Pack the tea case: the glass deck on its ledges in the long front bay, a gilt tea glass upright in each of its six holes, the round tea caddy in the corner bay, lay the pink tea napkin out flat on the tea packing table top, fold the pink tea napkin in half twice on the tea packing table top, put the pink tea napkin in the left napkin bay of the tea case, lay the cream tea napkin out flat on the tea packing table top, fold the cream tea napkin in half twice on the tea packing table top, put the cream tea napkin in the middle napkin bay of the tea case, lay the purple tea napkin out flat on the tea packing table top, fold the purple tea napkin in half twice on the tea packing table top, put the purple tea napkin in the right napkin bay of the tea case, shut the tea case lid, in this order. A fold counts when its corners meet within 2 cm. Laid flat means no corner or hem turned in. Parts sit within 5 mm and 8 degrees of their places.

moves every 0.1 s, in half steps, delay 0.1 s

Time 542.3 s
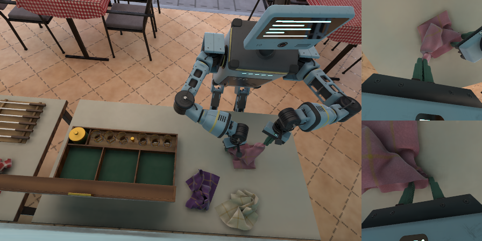C560 R589758353504600501403504476038e518693385 L628727347495599487421504561002e705678373

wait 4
R500502500
R500504500
hold
R500506500
hold
R500506500500500500494
hold
hold
hold
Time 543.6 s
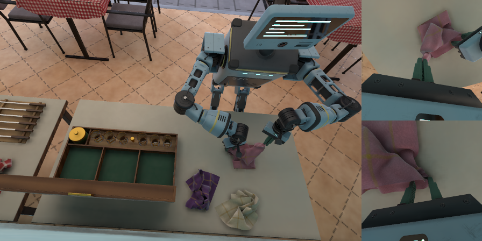C560 R589759353504600501403504476032e518693385 L628727348495599487421504561002e705678373

R502504502502500498492
hold
R502504500500500500495
R502506500500500500500
R502506500500500500494
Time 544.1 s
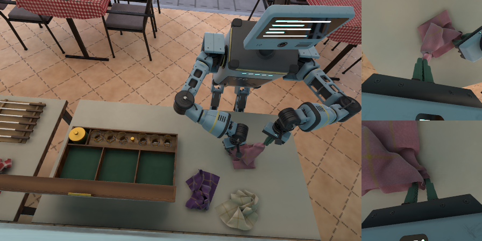C560 R589759353504600501403504476020e518693385 L628727348495599487421504561002e705678373

hold
R498504500502500500496
hold
R498506500500500500496
hold
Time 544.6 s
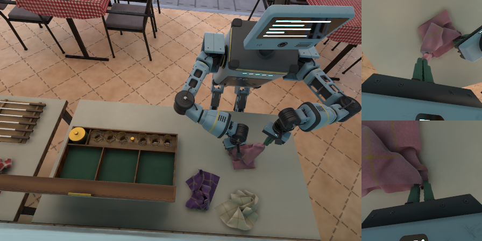C560 R590759353504600502403505476005e518694385 L628727347495599487421504561002e705678373

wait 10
R500504502
hold
R500506500
hold
hold
hold
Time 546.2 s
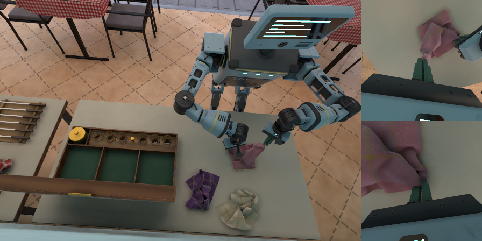C560 R590759353504600501403505476004e518694385 L628727348495599487421504561002e705678373

hold
hold
hold
hold
hold
hold
R500504500
hold
R500506500
hold
hold
hold
hold
hold
hold
hold
hold
hold
R500504500
hold
R500506500
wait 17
R498498500500498502500 L502498498500502500500
R498490500498494502500 L504494496500504498500
R500476498496488502495 L506488496498506498500
R497462494494482503500 L506482496496508498500
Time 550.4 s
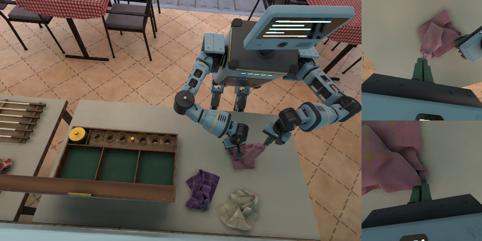C560 R589757353503600500404503473003e518692385 L628726347495599487422504562002e706677373

R496452494492478503500 L509478493496510498500
R494448495492476505500 L509474491496512496500
R496448494492476505500 L511474491496512496500
R496448494492476505500 L511476491496512498500
R493452493492476505500e494466503 L509478491496512498500
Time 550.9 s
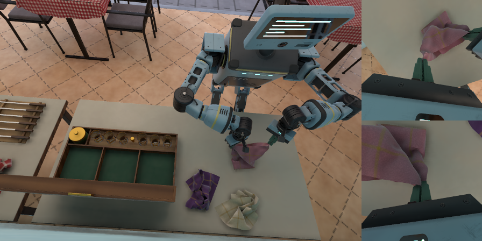C560 R588744351501600494412498453002e516685385 L631719345496599483429509570002e708674374

R495458492494480503500 L507480493498510498500
R497470494496486502500 L506488496498506498500
R498482496498492502500 L504494496498504498500
R500492498498496500500
R500498500 L500498500
